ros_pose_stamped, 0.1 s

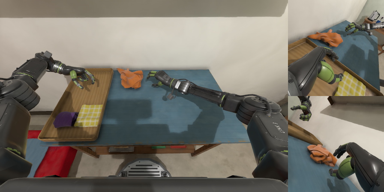R 621 -47 833, 44 56 -70, 43 55 71, 44, tips 15 18 124, 24 76 125, 6 77 125, -10 40 66, -21 39 59. L 530 327 893, -57 -53 -63, -75 65 13, 50, tips 15 -15 124, 24 -79 125, 7 -79 125, -10 -40 66, -21 -39 60. Base. Head 0 51. Camera 99 1 1331, 62 0 -78, 0 -100 0
right_pose: {position: {x: 0.6215, y: -0.0474, z: 0.8330}, orientation: {x: 0.300, y: 0.872, z: 0.366, w: 0.127}}
right_gripper: {position: 0.0440}
right_thumb: {thumb_x: 0.0152, thumb_y: 0.0176, thumb_z: 0.1244}
right_index: {index_x: 0.0236, index_y: 0.0762, index_z: 0.1254}
right_middle: {middle_x: 0.0059, middle_y: 0.0770, middle_z: 0.1250}
right_ring: {ring_x: -0.0099, ring_y: 0.0403, ring_z: 0.0659}
right_little: {little_x: -0.0213, little_y: 0.0390, little_z: 0.0594}
left_pose: {position: {x: 0.5300, y: 0.3273, z: 0.8935}, orientation: {x: 0.400, y: -0.809, z: 0.122, w: 0.413}}
left_gripper: {position: 0.0496}
left_thumb: {thumb_x: 0.0152, thumb_y: -0.0147, thumb_z: 0.1244}
left_index: {index_x: 0.0237, index_y: -0.0791, index_z: 0.1253}
left_middle: {middle_x: 0.0065, middle_y: -0.0794, middle_z: 0.1253}
left_ring: {ring_x: -0.0097, ring_y: -0.0401, ring_z: 0.0662}
left_little: {little_x: -0.0208, little_y: -0.0390, little_z: 0.0596}
base: {forward: 0.0000, left: 0.0000, turn_left: 0.000}
head: {pan: 0.002, tilt: 0.899}

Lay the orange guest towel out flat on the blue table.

right_pose: {position: {x: 0.6264, y: -0.0417, z: 0.8321}, orientation: {x: 0.296, y: 0.869, z: 0.375, w: 0.126}}
right_gripper: {position: 0.0415}
right_thumb: {thumb_x: 0.0152, thumb_y: 0.0206, thumb_z: 0.1244}
right_index: {index_x: 0.0235, index_y: 0.0760, index_z: 0.1253}
right_middle: {middle_x: 0.0059, middle_y: 0.0759, middle_z: 0.1250}
right_ring: {ring_x: -0.0100, ring_y: 0.0403, ring_z: 0.0659}
right_little: {little_x: -0.0206, little_y: 0.0391, little_z: 0.0595}
left_pose: {position: {x: 0.5301, y: 0.3272, z: 0.8935}, orientation: {x: 0.400, y: -0.809, z: 0.122, w: 0.413}}
left_thumb: {thumb_x: 0.0153, thumb_y: -0.0144, thumb_z: 0.1244}
left_index: {index_x: 0.0236, index_y: -0.0792, index_z: 0.1253}
left_middle: {middle_x: 0.0065, middle_y: -0.0789, middle_z: 0.1256}
left_ring: {ring_x: -0.0098, ring_y: -0.0399, ring_z: 0.0661}
left_little: {little_x: -0.0213, little_y: -0.0387, little_z: 0.0592}
base: {forward: 0.0000, left: 0.0002, turn_left: 0.000}
head: {pan: 0.002, tilt: 0.897}
